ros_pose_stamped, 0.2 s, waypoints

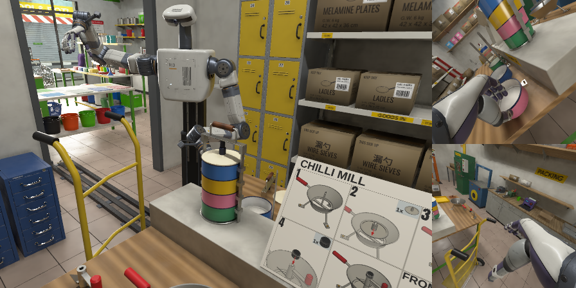R 385 -384 587, 20 36 -91, 98 -4 20, 96, tips 15 -12 123, 21 106 124, 4 106 125, -13 107 122, -28 104 102. L 484 275 81, 17 21 -96, -59 -76 -27, 32, tips 15 -23 124, 21 -71 125, 4 -70 125, -12 -70 122, -28 -73 109. Base. Camera 1531 521 638, -92 -21 -34, -23 97 2
right_pose: {position: {x: 0.3846, y: -0.3837, z: 0.5866}, orientation: {x: -0.693, y: -0.689, z: -0.203, w: 0.060}}
right_gripper: {position: 0.0960}
right_thumb: {thumb_x: 0.0150, thumb_y: -0.0120, thumb_z: 0.1231}
right_index: {index_x: 0.0211, index_y: 0.1057, index_z: 0.1242}
right_middle: {middle_x: 0.0040, middle_y: 0.1062, middle_z: 0.1253}
right_ring: {ring_x: -0.0125, ring_y: 0.1067, ring_z: 0.1216}
right_little: {little_x: -0.0281, little_y: 0.1044, little_z: 0.1022}
left_pose: {position: {x: 0.4841, y: 0.2748, z: 0.0813}, orientation: {x: -0.938, y: 0.320, z: -0.046, w: 0.127}}
left_gripper: {position: 0.0324}
left_thumb: {thumb_x: 0.0151, thumb_y: -0.0231, thumb_z: 0.1242}
left_index: {index_x: 0.0209, index_y: -0.0707, index_z: 0.1254}
left_middle: {middle_x: 0.0037, middle_y: -0.0704, middle_z: 0.1248}
left_ring: {ring_x: -0.0120, ring_y: -0.0703, ring_z: 0.1218}
left_little: {little_x: -0.0276, little_y: -0.0730, little_z: 0.1095}
base: {forward: 0.0000, left: 0.0000, turn_left: 0.000}

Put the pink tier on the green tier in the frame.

right_pose: {position: {x: 0.3845, y: -0.3841, z: 0.5866}, orientation: {x: -0.693, y: -0.689, z: -0.203, w: 0.060}}
right_index: {index_x: 0.0211, index_y: 0.1056, index_z: 0.1243}
right_middle: {middle_x: 0.0039, middle_y: 0.1062, middle_z: 0.1253}
right_ring: {ring_x: -0.0126, ring_y: 0.1067, ring_z: 0.1216}
left_pose: {position: {x: 0.4841, y: 0.2748, z: 0.0643}, orientation: {x: -0.937, y: 0.321, z: -0.045, w: 0.127}}
left_gripper: {position: 0.0321}
left_thumb: {thumb_x: 0.0153, thumb_y: -0.0229, thumb_z: 0.1241}
left_index: {index_x: 0.0209, index_y: -0.0708, index_z: 0.1254}
left_little: {little_x: -0.0281, little_y: -0.0731, little_z: 0.1094}
